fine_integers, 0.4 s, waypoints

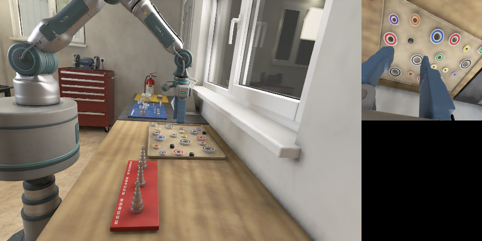R 549 -272 936, 2 7 -100, 31 95 8, 61. Base. Camera 116 -991 1156, 51 81 -27, 86 -51 9
54920,-27161,93585,4949,30944,1181,6099,0,0,0

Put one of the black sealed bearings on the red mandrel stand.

60656,-25677,86539,6239,30481,1521,6100,0,-21,-1
